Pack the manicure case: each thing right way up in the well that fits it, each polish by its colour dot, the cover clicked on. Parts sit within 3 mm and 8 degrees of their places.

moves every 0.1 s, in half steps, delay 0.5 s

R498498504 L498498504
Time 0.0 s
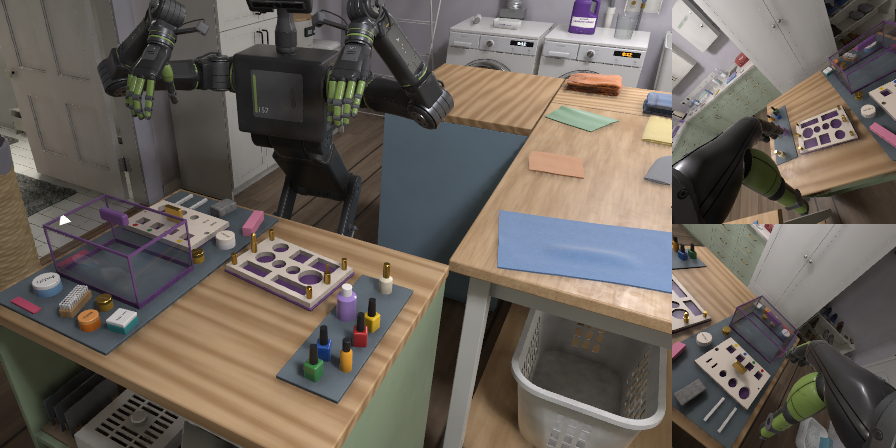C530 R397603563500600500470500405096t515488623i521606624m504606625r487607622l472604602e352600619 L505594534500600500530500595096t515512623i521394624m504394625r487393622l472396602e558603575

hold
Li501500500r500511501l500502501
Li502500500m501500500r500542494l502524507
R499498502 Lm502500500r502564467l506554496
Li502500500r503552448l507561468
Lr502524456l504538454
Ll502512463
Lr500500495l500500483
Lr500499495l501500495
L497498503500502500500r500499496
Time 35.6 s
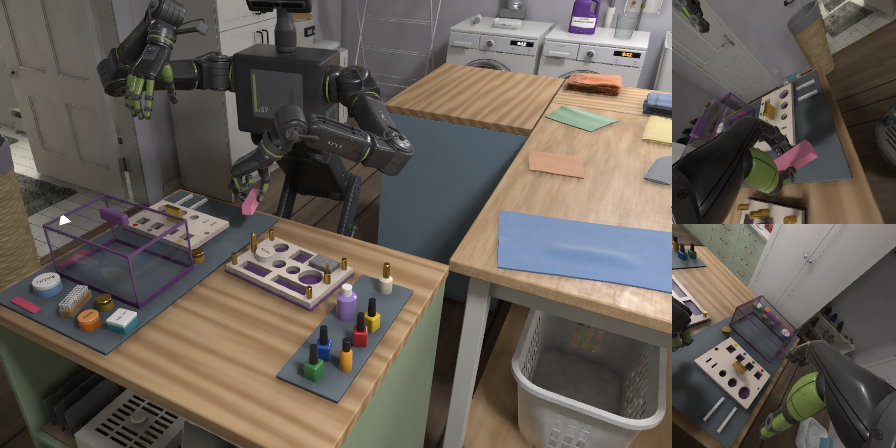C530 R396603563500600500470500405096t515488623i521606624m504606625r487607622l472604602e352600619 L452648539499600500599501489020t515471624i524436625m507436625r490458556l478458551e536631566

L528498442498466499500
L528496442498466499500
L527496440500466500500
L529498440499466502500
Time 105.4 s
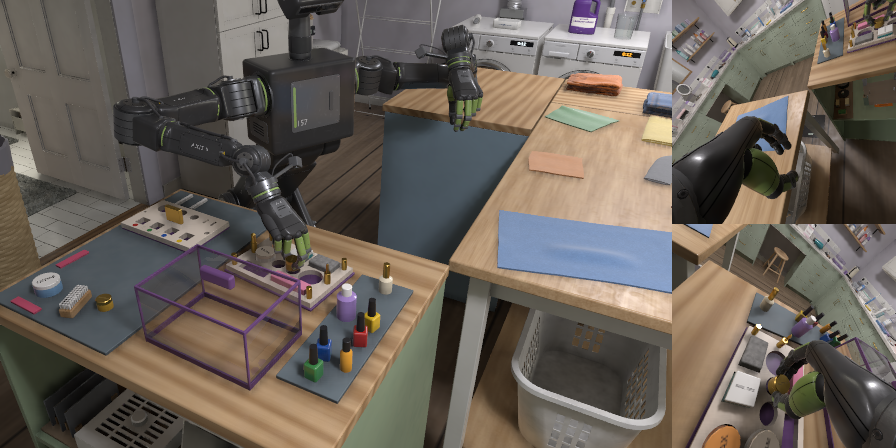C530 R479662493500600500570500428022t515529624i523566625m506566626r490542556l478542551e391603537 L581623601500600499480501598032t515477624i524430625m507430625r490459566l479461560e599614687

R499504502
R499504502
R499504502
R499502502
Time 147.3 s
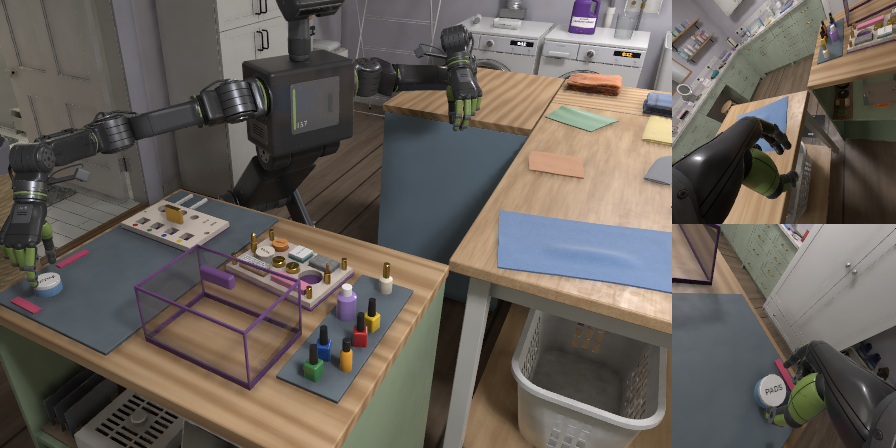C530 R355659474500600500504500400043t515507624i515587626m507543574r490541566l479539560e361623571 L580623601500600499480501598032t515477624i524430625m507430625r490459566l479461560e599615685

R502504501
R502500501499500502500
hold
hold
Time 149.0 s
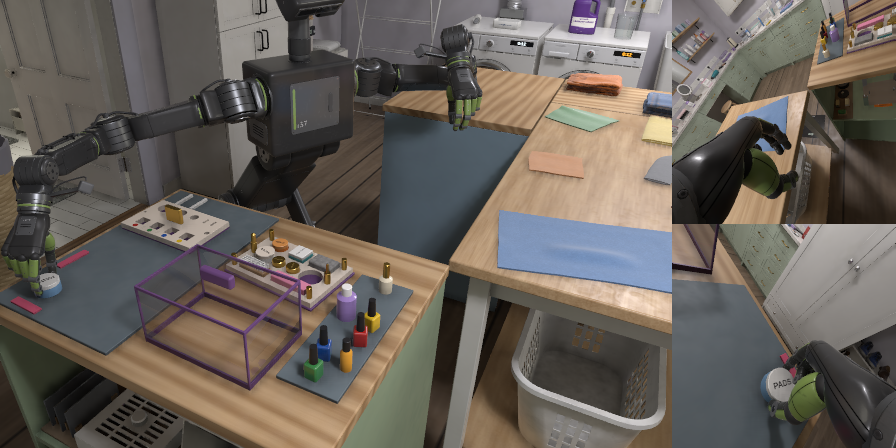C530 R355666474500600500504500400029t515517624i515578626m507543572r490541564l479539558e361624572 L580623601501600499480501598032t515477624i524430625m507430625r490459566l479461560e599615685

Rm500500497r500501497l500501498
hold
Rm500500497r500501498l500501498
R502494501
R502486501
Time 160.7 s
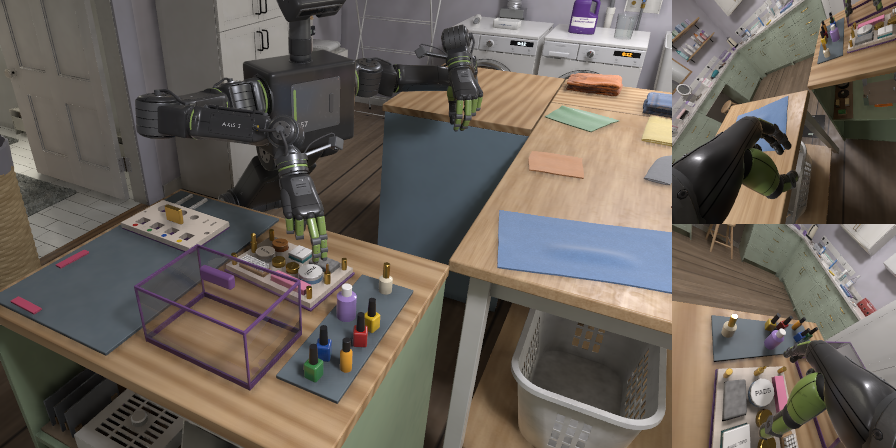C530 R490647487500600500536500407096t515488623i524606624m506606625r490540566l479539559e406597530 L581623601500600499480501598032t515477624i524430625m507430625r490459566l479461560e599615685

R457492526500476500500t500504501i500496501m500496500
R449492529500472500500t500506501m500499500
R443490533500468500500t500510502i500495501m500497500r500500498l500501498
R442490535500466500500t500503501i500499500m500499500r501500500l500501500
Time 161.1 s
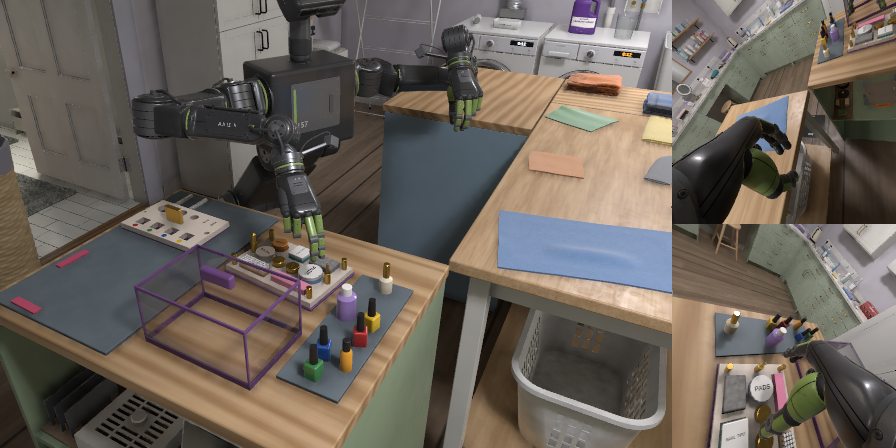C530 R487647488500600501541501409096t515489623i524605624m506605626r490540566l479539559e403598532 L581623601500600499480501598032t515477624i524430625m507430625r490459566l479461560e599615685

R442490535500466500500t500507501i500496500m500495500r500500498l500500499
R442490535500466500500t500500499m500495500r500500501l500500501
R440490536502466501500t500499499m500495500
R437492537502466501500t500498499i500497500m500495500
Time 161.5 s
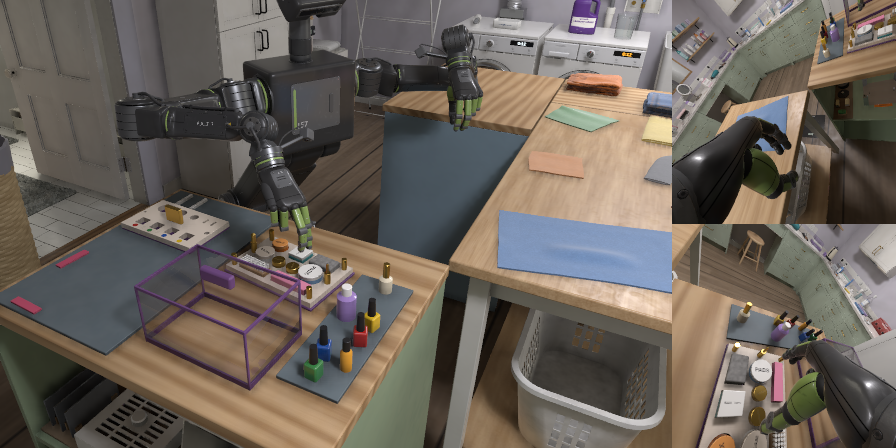C530 R478645493500600500557500418093t515493624i524601626m506602625r490540566l479539559e391601537 L581623601500600499480501598032t515477624i524430625m507430625r490459566l479461560e599615685

R442492537500466500500t500501499m500495500
R442492535500464500500i500497500m500495500
R445490534502466501500t500503500i500497500m500495500
R445492534502466501500t500505500
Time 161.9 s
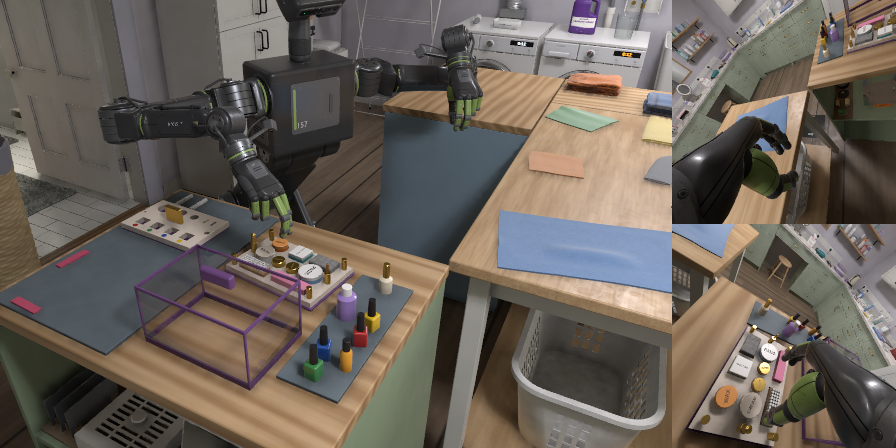C530 R466643500500600499576500435081t515501626i524596626m506597625r490540565l478539559e378607546 L581623601500600499480501598032t515477624i524430625m507430625r490459566l479461560e599615685

R446494532500464500500t500505500i500497499m500496500
R448494531500464500500m500497500
R454494529502466501500t500504500i500497500m500496500
R457496526501466503500t500505500i500494500e495516513
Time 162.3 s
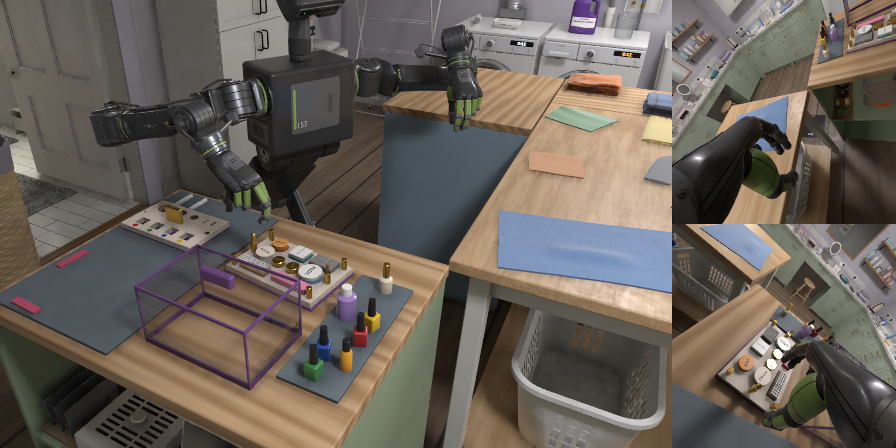C530 R452642508500600499590500457077t515500624i524593626m506591625r490540566l478539559e369613557 L580623601500600499480501598032t515477624i524430625m507430625r490459566l479461560e599616685

R458496524501466503500t500503500i500497500m500499500
R461498521502466501500t500509500i500495500m500496499r500500498l501500499
R463500522500466500500t500504500i500495500m500495500r500500501l501500500
R466500525500466500500t499500500i500499500m500499500r500500501
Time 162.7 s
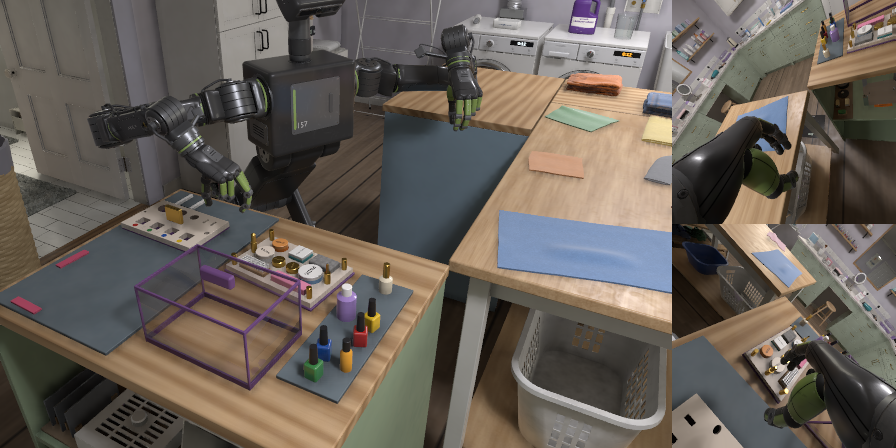C530 R441641515501600499598499482068t515505624i523589625m506587625r490540566l478540559e364617564 L580623601500600499480501598032t515477624i524430625m507430625r490459566l479461560e599615685

R466500525502466501500t500504500i500497500m500498500r500500501
R467500523501466503500t500503500i500496500m500497500
R469500524499466502500t500505500i500497500m500497500r500500499
R469500524500466500500i500496500m500496500r500501500
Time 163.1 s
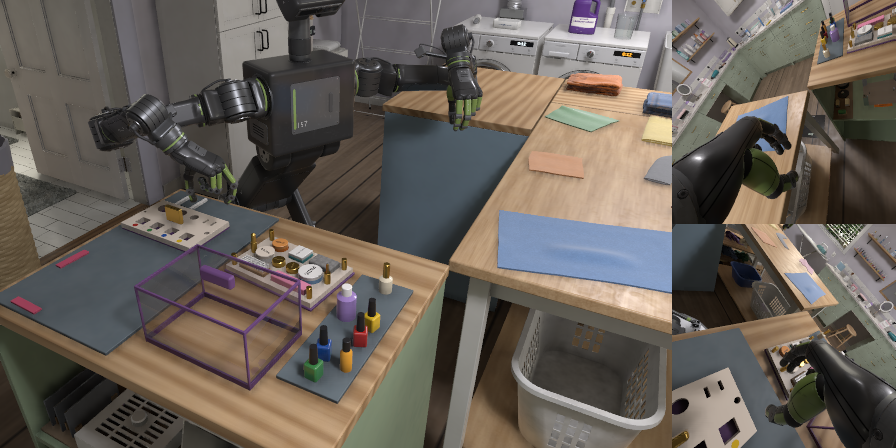C530 R431640520500600500600500508059t515510624i523585625m506584625r490540565l479539559e363620567 L580623601500600499480501598032t515477624i524430625m507430625r490459566l479461560e599615685

R466500525502466501500t500504500i500498500m500498500r500500499e501508503
R466500525502466501500t500510498i500495499m500495499r500500498l500500498
R467502523500466500500t500504500i500495500m500496500r500500501l500499500
R467502521499466502500t500503500i500497500m500497500r500500501e495490507
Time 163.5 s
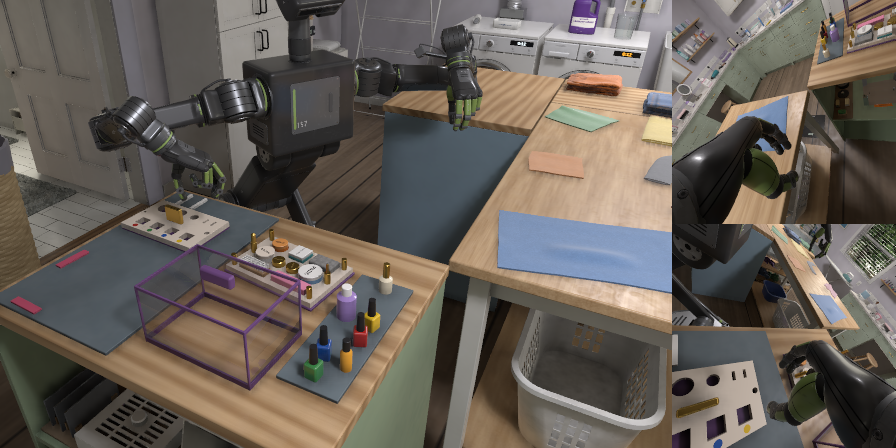C530 R423641526500600500594500534050t515515625i523580625m506580625r490540566l479539559e362621569 L580623601500600499480501598032t515477624i524430625m507430625r490459566l479461560e599615685

R469498522501466503500i500497501m500497501e492476510
R469498522502468501500t500502500i500499500m500499500e490460513
R470500520500470500500t500501500i500498500m500498500e487450521
R473508519500472500500t500503499i500498499m500498499e488454523 Le501498503
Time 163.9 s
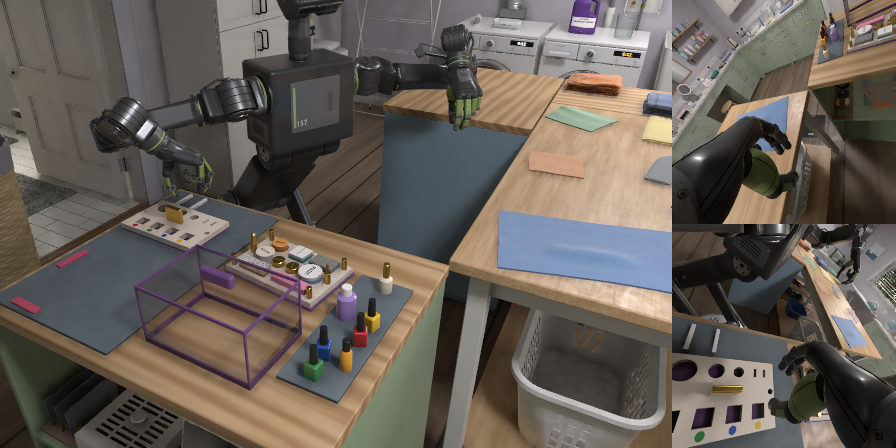C530 R416641531501600500582500557041t515520624i523576625m506576625r490540565l479540559e362622571 L580623601500600499480501598032t515477624i524430625m507430625r490459566l479461560e599615686

R475520518499474502500t500501500i500498500m500498500e492468520
R482530512499482502500t500504500i500498500l500501500e494478515 Le502504496
R491536505500492500500t501510498i500495499m500496499r500500497l500501498e497478512
R497532501502498501500t500501500i500499500m500499500r499500500l500500501e498484506
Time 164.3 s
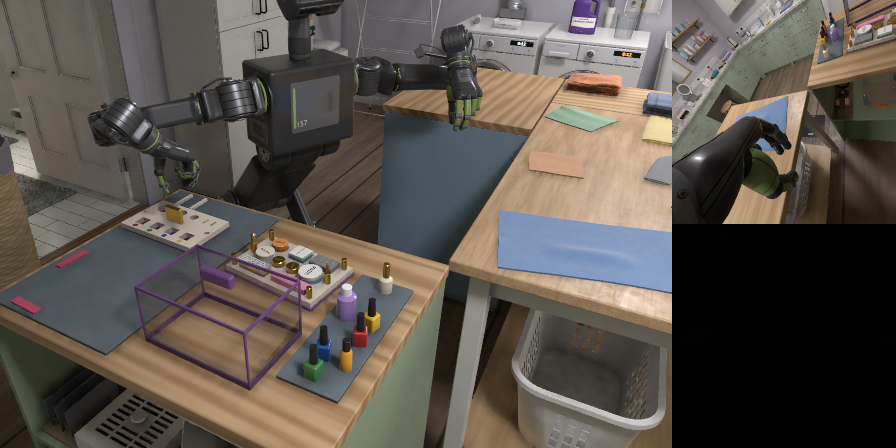C530 R408641536500600500565500576034t515523624i523572626m506572625r490540566l479539559e360618573 L580623601500600499480501598032t515477624i524430625m507430625r490459566l479461560e599615686

R500520500t499496501m500501501r500500501l500500501e499486502 Le500498500
R502510501
R501504503500500500500
hold
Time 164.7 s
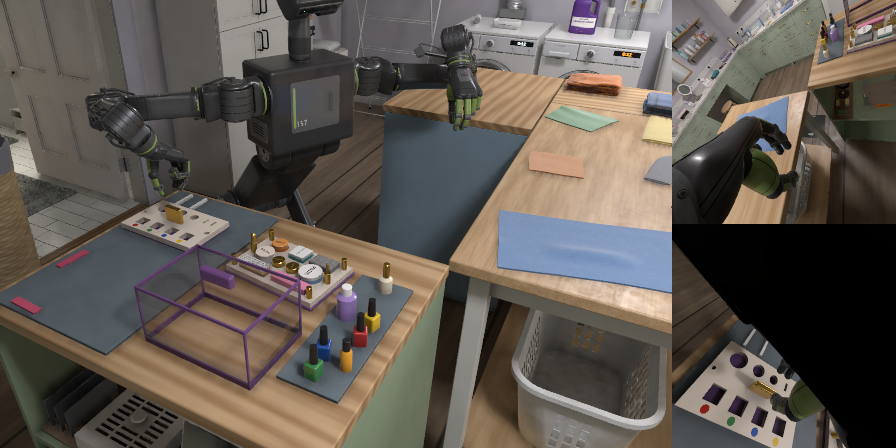C530 R403646539500600499550501587030t515525624i523570625m506570625r490540566l479539559e358610578 L580623601501600499480501598032t515477624i524430625m507430625r490459566l479461560e599615686

hold
hold
hold
hold
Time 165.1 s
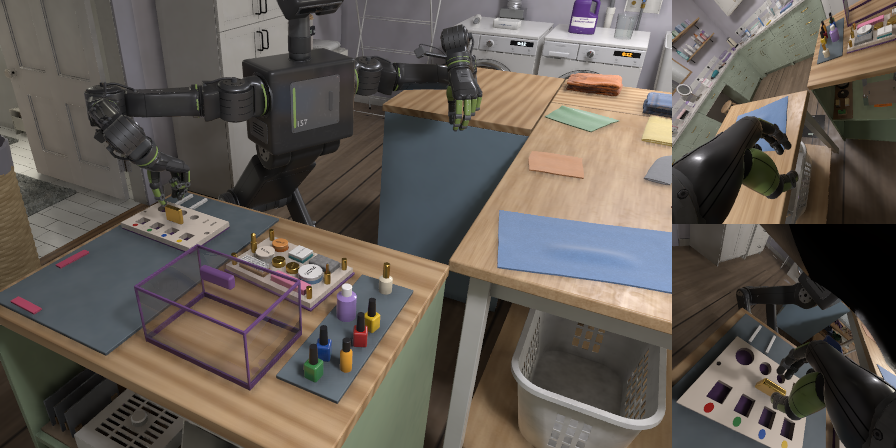C530 R402651539500600500549500587029t515526624i523569625m506569625r490540566l479539560e358607579 L580623601500600499480501598032t515477624i524430625m507430625r490459566l479461560e599615686

R503498499
hold
R503498499
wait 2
R502504501
R504510502
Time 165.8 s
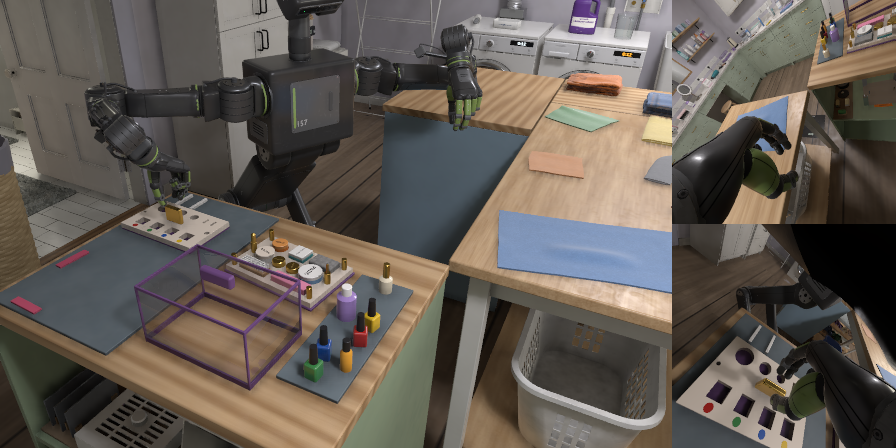C530 R403651539500600500549500587030t515524625i523569625m506570626r490540566l479539560e358607579 L580623601500600499480501598032t515477624i524430625m507430625r490459566l479461560e599615686

R504518502
R502524501
R502524501
R502522501
R502518501
R502512501
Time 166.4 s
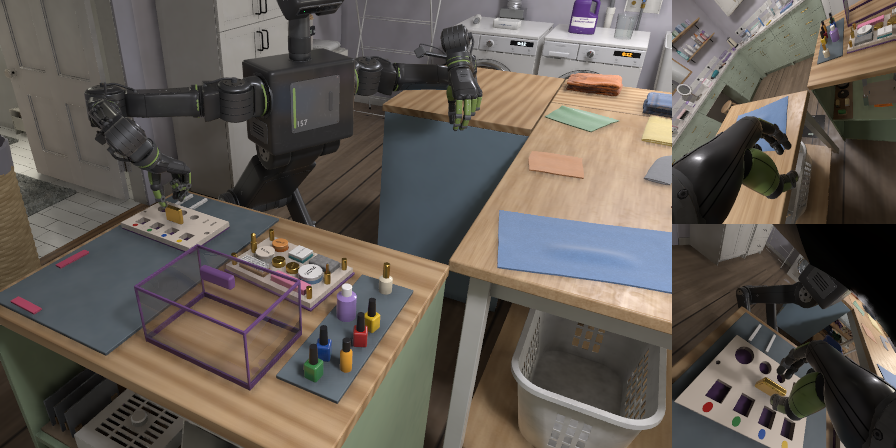C530 R403652539500600500549500587030t515524625i523569625m506570626r490540566l479539560e358607579 L580623601500600499480501598032t515477624i524430625m507430625r490459566l479461560e599615686

R500504500
R500500500
hold
Rt500506500i500496501m500494500
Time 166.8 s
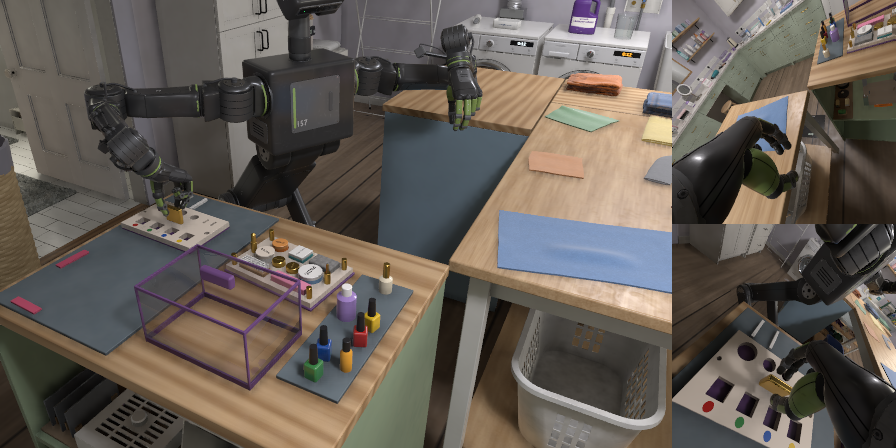C530 R403658539500600500549500587030t515524625i523569625m506570626r490540566l479539560e358607579 L580623601500600499480501598032t515477624i524430625m507430625r490459566l479461560e599615686

hold
Rt500506500i500495500m500494500
Rt500505499i500493499m500494499
Rt500505500i500493500m500494500
Rt500505500i500494500m500495500
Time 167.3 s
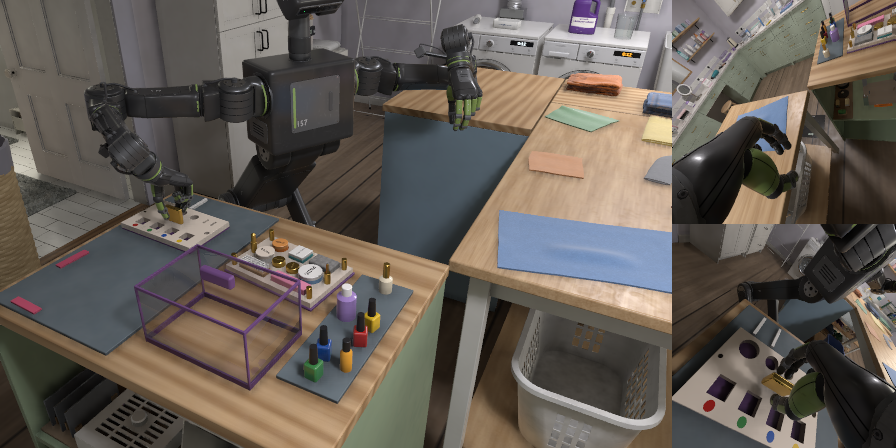C530 R403660539500600500549500587030t515524625i523569625m506570626r490540566l479539560e358607579 L580623601500600499480501598032t515477624i524430625m507430625r490459566l479461560e599615686

Ri500494500
Rt500505500i500500499m500500499
Rt501507498i499495498m500496498r500500499
Rt502520492i498489496m500490495r500500497l500500498
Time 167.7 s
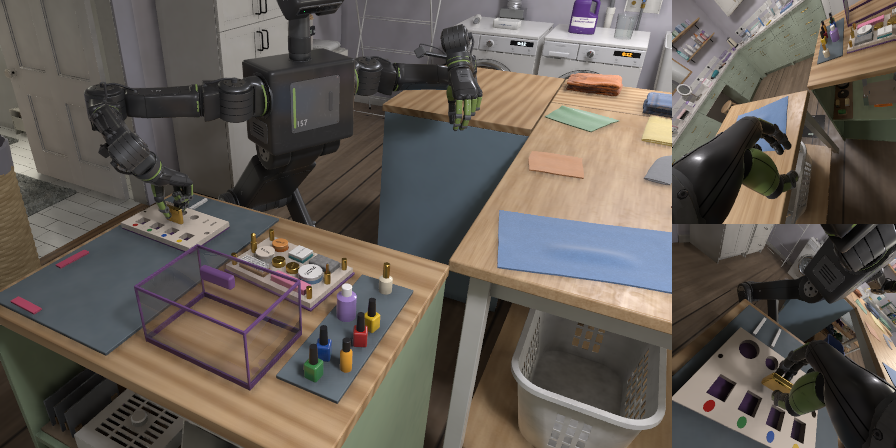C530 R403660539500600500549500587017t515531625i523563626m506563626r490540566l479539560e358607579 L580623601500600499480501598032t515477624i524430625m507430625r490459566l479461560e599615686

Rt504530485i497482493m499484492l501500497
Rt504531484i497481492m499483491r500500497
Rt504531485m499483492r500500497l501501497
Rr500500497
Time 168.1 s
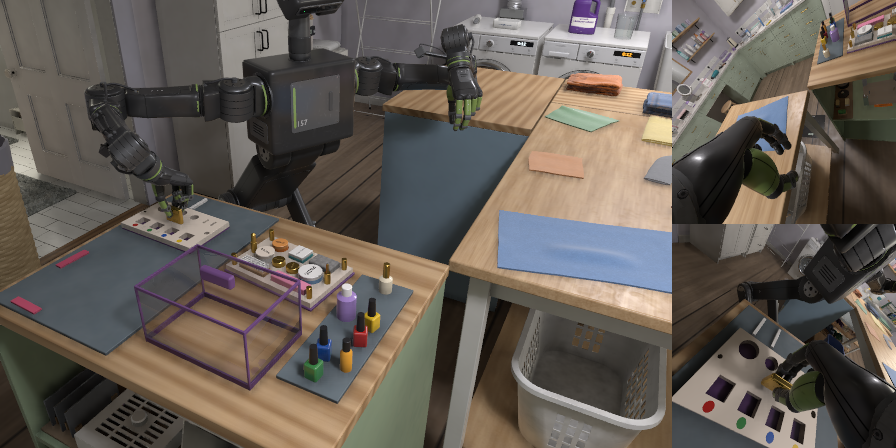C530 R403660539500600500549500587010t515535625i524559626m506560626r490540566l479539560e358607579 L580623601500600499480501598032t515477624i524430625m507430625r490459566l479461560e599615686

Rt503532484r500500497l500500498
Ri494483493m499485492r500500497l500500498
hold
Rt504532484r500501497l500501498
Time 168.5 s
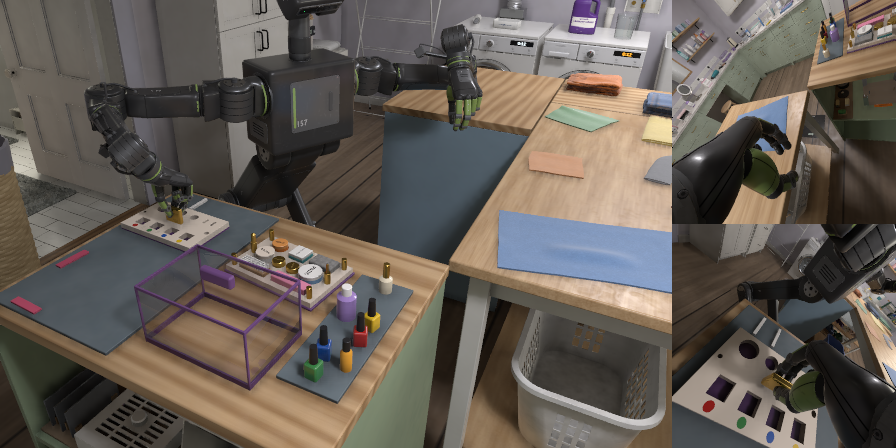C530 R403660539500600500549500587006t515537624i526557625m506558625r490540563l479539557e358607579 L580623601500600499480501598032t515477624i524430625m507430625r490459566l479461560e599615686

hold
hold
R502490501r499501499l500501498
R502480501
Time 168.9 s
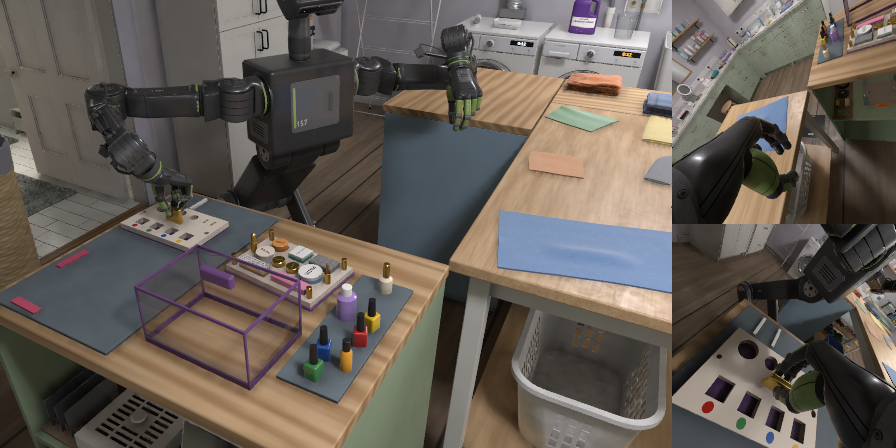C530 R403660539500600500549500587006t515536624i525557625m506557625r490540559l479540554e358607579 L580623601500600499480501598032t515477624i524430625m507430625r490459566l479461560e599615686

R502468501
R504458500i496482492r500501499
R508446497500506500500
R514438493500516500500e502490496
R521444487500526500500e504486495
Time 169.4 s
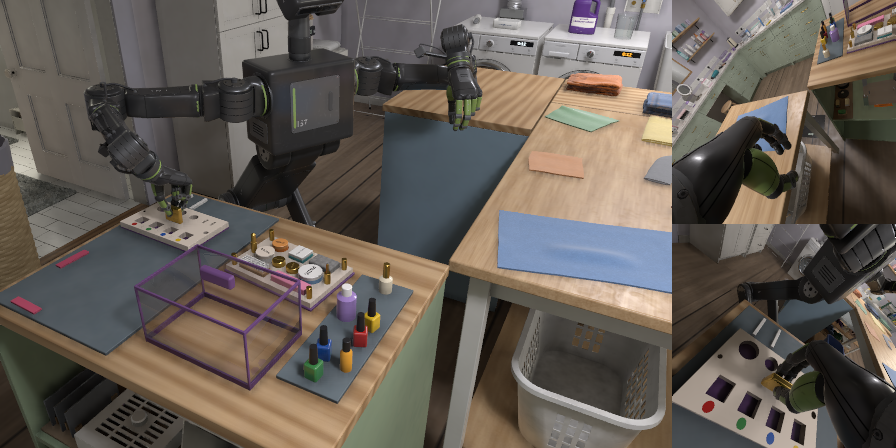C530 R403659539500600500548500587006t515537624i524557626m505557625r490541557l478541552e358607579 L580623601500600499480501598032t515477624i524430625m507430625r490459566l479461560e599615686

R526454485500532500500 Le501502498
R528462484500534500500
R528466484498536499500
R528478484500536500500e501504498
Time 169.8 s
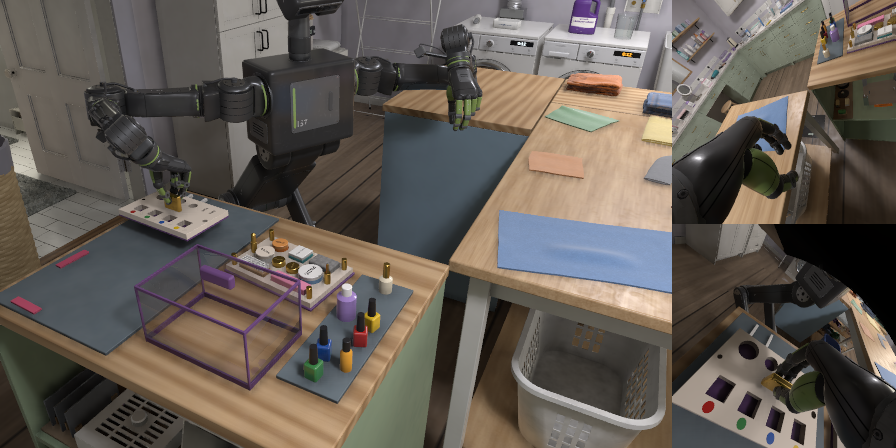C530 R404649539500600500551500586006t515537624i525557626m505557625r490542556l478542551e358607578 L580623601500600499480501598032t515477624i524430625m507430625r490459566l479461560e599615686

R528484484500536500500e500504500
R528488484498536499500e499502502
R528492485498536499500
R528496485500536500500
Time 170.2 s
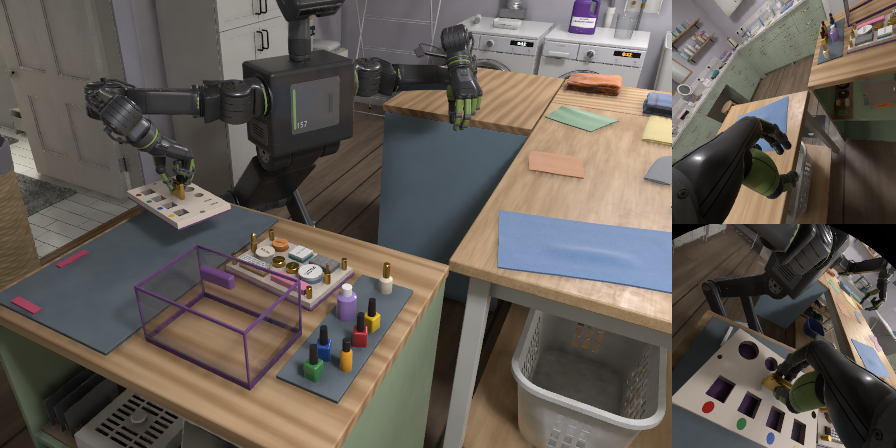C530 R409640535500600500570500571006t515537624i525557626m505557625r490542556l478542551e359604577 L580623601501600499480501598032t515477624i524430625m507430625r490459566l479461560e599615686

R528498485500536500500
R528496485498534499500
R527494487498534499500
R527494487500536500500
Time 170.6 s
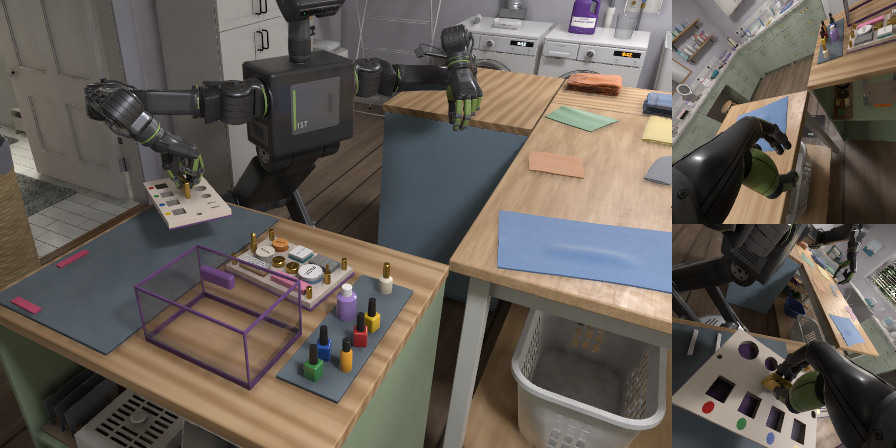C530 R415637531500600500587500549006t515537624i525557626m505557625r490542556l478542551e359605577 L580623601500600499480501598032t515477624i524430625m507430625r490459566l479461560e599615685

R527494487500536500500
R526496485498536499500
R526496485498534499500
R528496485500534500500
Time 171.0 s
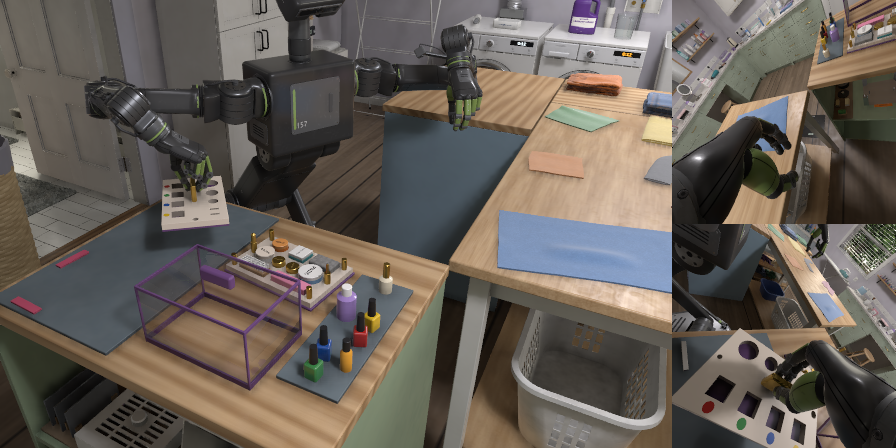C530 R421637528500600500597500524006t515537624i525557626m505557625r490542556l478542551e358604578 L580623601500600499480501598032t515477624i524430625m507430625r490459566l479461560e599615686

R528496485500536500500
R529496486498536499500
R528496485498536499500
R528496485498536499500
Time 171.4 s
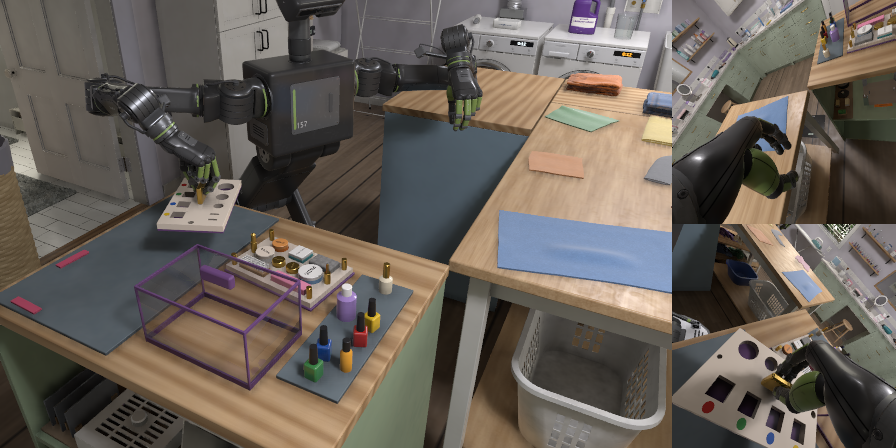C530 R427637524500600500600500496006t515537624i525557626m505557625r490542556l478542551e358602580 L580623601500600499480501598032t515477624i524430625m507430625r490459566l479461560e599615686

R528496485500536500500t504532484i495481491r500501500
R528498485500536500500e506500481
R527498487500536500500
R529498486500536500500
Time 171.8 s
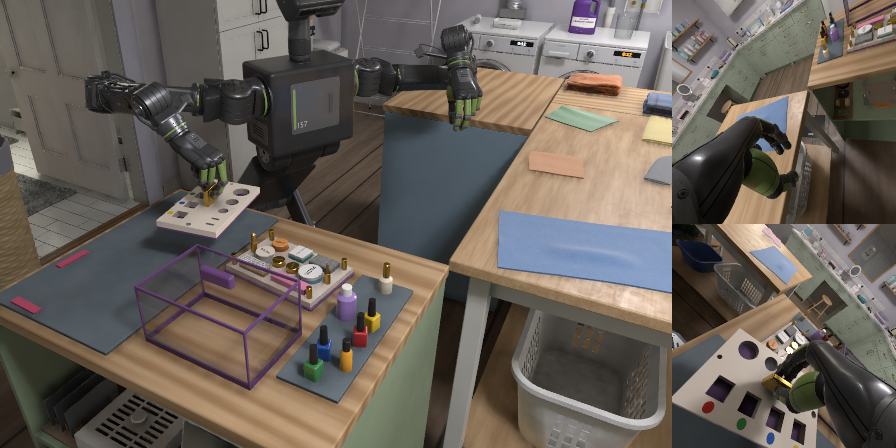C530 R433636521500600500595500470006t515537624i525557626m505557625r490542556l478542551e358601579 L580623601501600499480501598032t515477624i524430625m507430625r490459566l479461560e599615686

R529498486500534500500i501481492m500486493
R529496486498536499500
R527496487498536499500
R527496487500536500500t502532485
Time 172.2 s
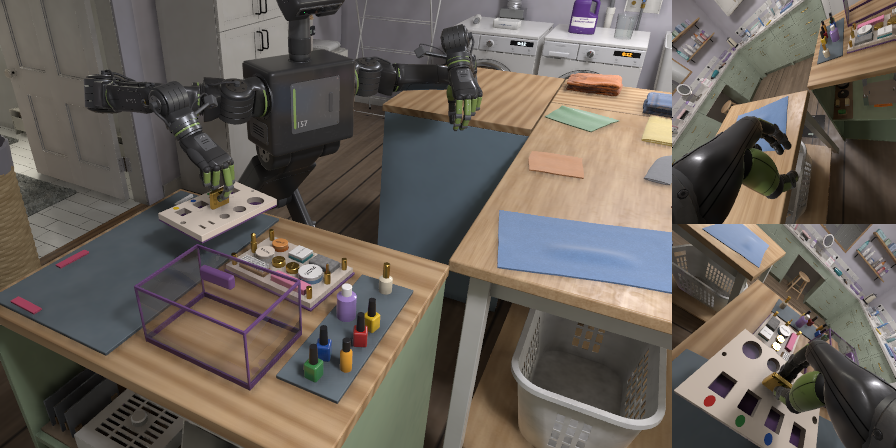C530 R439636518499600500583500445006t515537624i519558626m505557625r490543556l478542551e359599576 L580623601500600499480501598032t515477624i524430625m507430625r490459566l479461560e599615686

R529498488500536500500
R528498485500536500500
R528496485500536500500
R528496485500536500500
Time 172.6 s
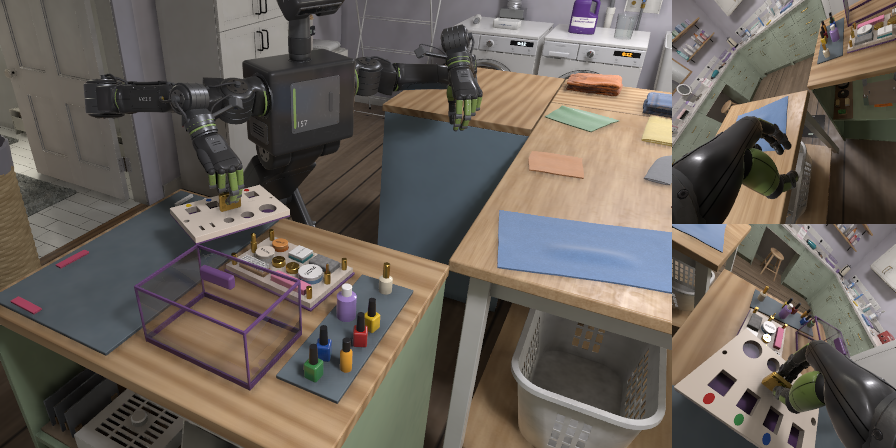C530 R445636514500600500566500424006t516537624i522558626m504557625r490543556l478542551e362600569 L580623601500600499480501598032t515477624i524430625m507430625r490459566l479461560e599615686

R527496487500536500500
R529496488500534500500
R529496486499536502500e567532443
R530498484499536502500t501532485e569524448 Le502504496
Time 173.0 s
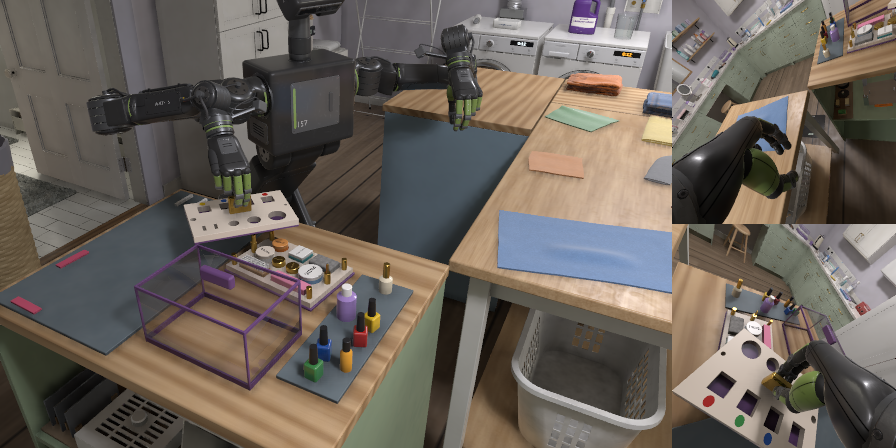C530 R451637511500600500543500410006t515537624i522558626m504557625r490543556l478542551e368606558 L580623601500600499480501598032t515477624i524430625m507430625r490459566l479461560e599615686

R532498485500534500500e568516455
R534498486500534500500e566504460
R535496484497536501500e558480465
R535498484499536502500e551454471
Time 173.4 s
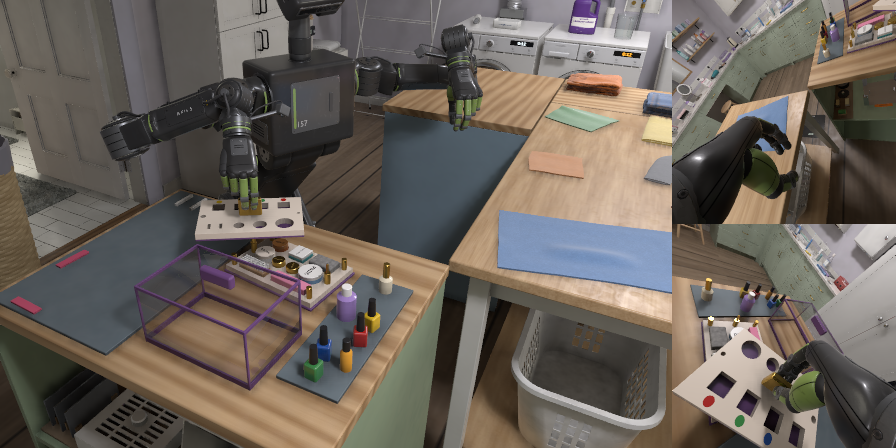C530 R457636508500600500517500401006t515537624i522558626m504557625r490543556l478542551e380616544 L581623601500600499480501598032t515477624i524430625m507430625r490459566l479461560e599615686

R533498483500534500500e546444478 Le500498500
R531498482498534499500e545440484
R531500482500534500500e547450485
R528498484500532500500e548456487
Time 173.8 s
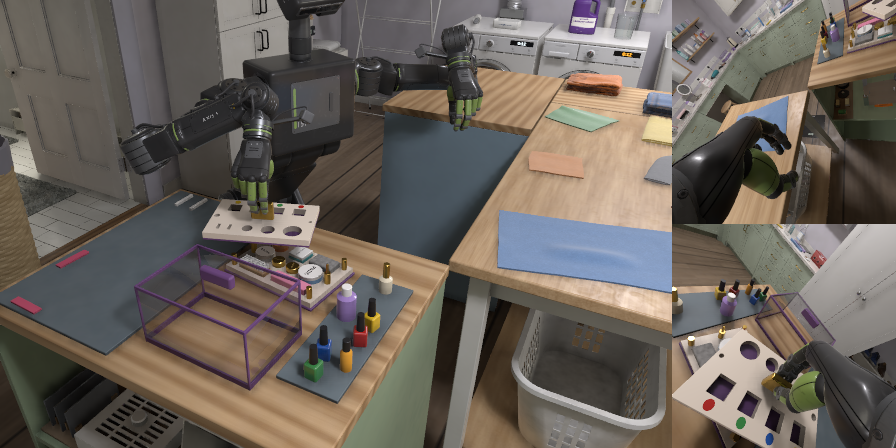C530 R464637504500600500489500401006t514536624i522557626m504557625r490543556l478542551e395619534 L581623601500600499480501598032t515477624i524430625m507430625r490459566l479461560e599615686

R525498486498528499500e542464491
R517504490498522499500e533478494
R512510492500514500500e523488496
R506514496500508500500e512494498
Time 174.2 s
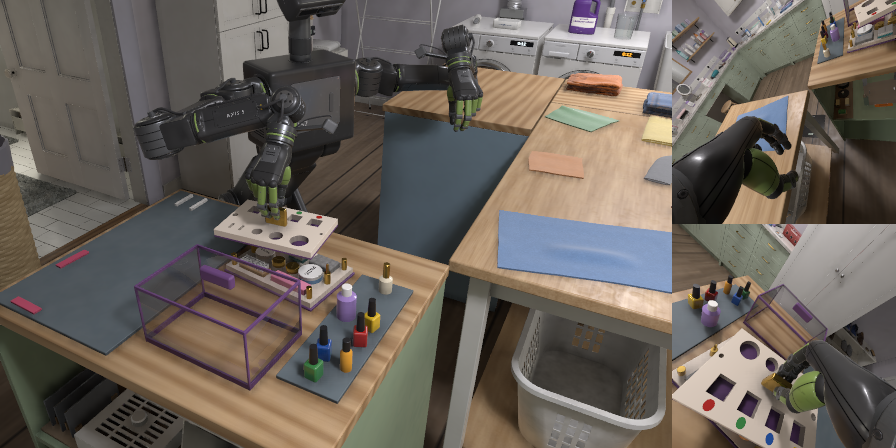C530 R472637500499600500463499407006t514536624i522557626m504557625r490543556l478542551e406608529 L581623601500600499480501598032t515477624i524430625m507430625r490459566l479461560e599615686

R500514500e504498500
Re500498500
hold
Rt501532484
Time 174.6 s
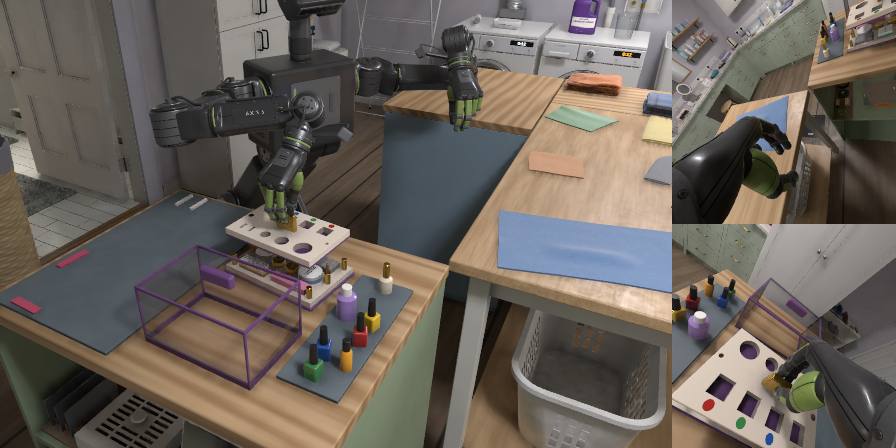C530 R477638496499600499446499416006t514537624i522557626m504557625r490543556l478542551e415600527 L581623601500600499480501598032t515477624i524430625m507430625r490459566l479461560e599615686

hold
hold
hold
hold
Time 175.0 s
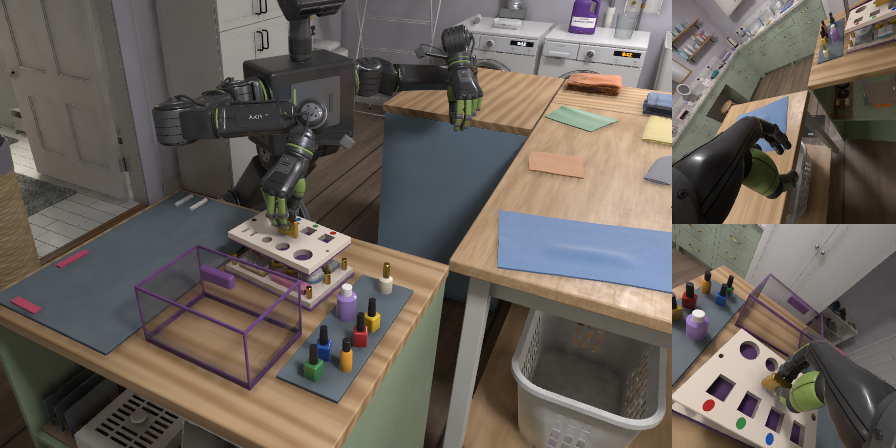C530 R478641496499600499444499417006t514537624i522557626m504557625r490543556l478542551e417599527 L581623601500600499480501598032t515477624i524430625m507430625r490459566l479461560e599615686

R497496503
hold
hold
hold
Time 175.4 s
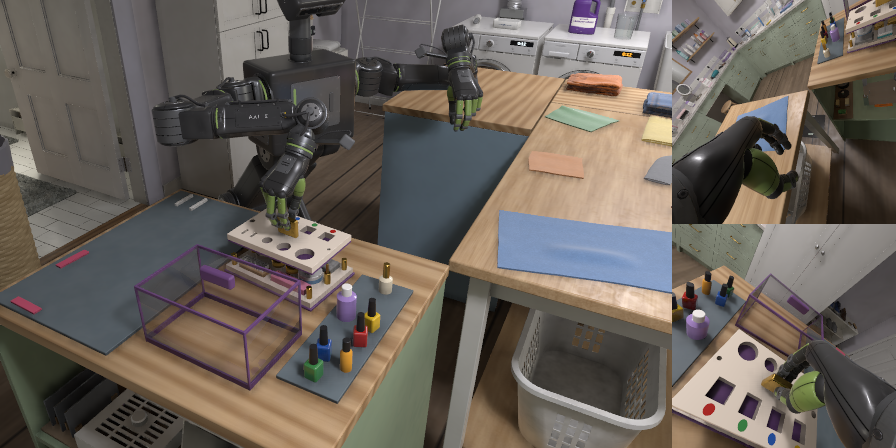C530 R478641496499600499444499417006t513537624i522557625m504557626r490543556l478542551e417599527 L581623601500600499480501598032t515477624i524430625m507430625r490459566l479461560e599615686

R497500501497502501500
R498504499497504503500e504492500
R500508500e506488500
R499508502497502501500e504488502
R497506501e504492502
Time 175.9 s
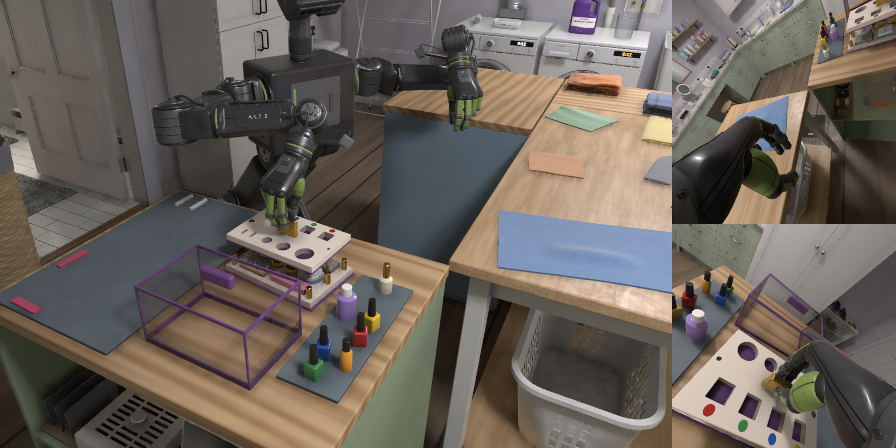C530 R477641496499600499444499417006t513537624i522557625m504558626r490543556l478542551e416599527 L581623601500600499480501598032t515477624i524430625m507430625r490459566l479461560e599615686

R499502502e502492501
Re502494501
hold
hold
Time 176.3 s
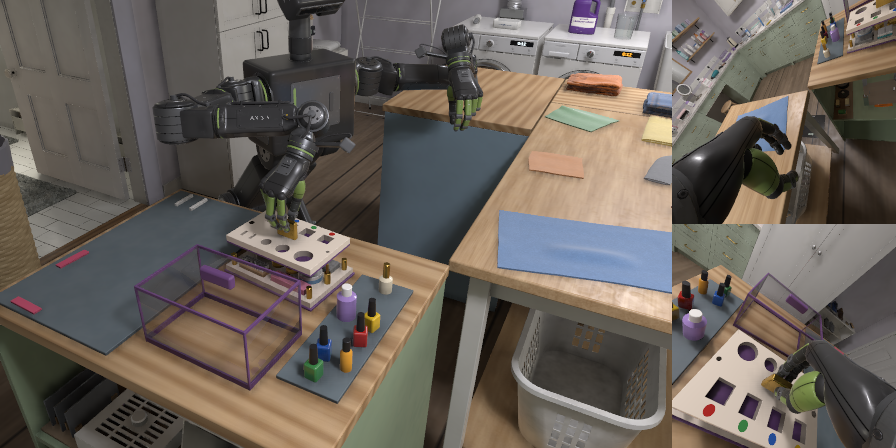C530 R477643496498600498443497418006t513537624i522557625m504558626r490543556l478542551e417598527 L581623601500600499480501598032t515477624i524430625m507430625r490459566l479461560e599615686

hold
hold
hold
R497498501499500502500e504492502
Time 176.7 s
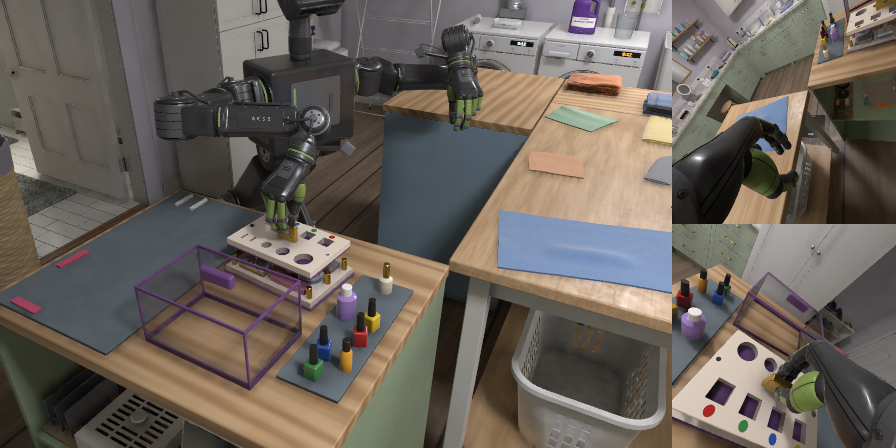C530 R477644496498600497442496419006t513537624i522557625m504558626r490543556l478542551e417597527 L581623601500600499480501598032t515477624i524430625m507430625r490459566l479461560e599615686

Re504488502
R500498500499502502500
R500500500e506488502
R497504501e501486503
R497502501e499488502
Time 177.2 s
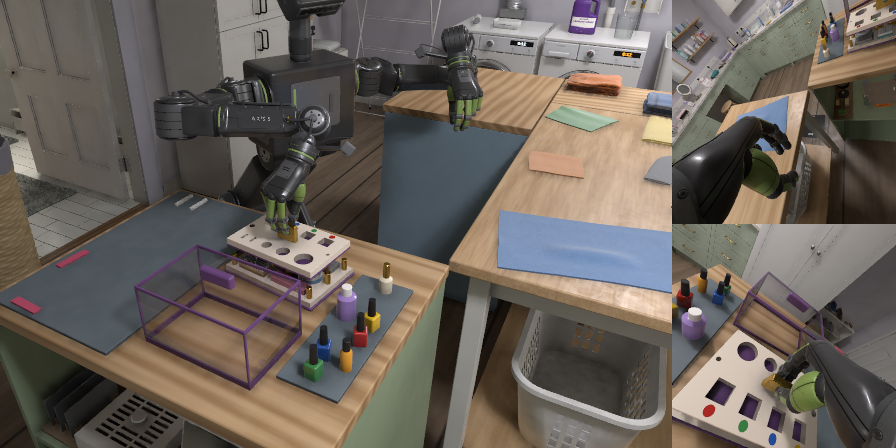C530 R477644496498600497442496419006t513537624i522557625m504558626r490543556l478542551e417597527 L581623601500600499480501598032t515477624i524430625m507430625r490459566l479461560e599615686

R499502502e501490503
R499504502e502496501
R497504501
R497504501
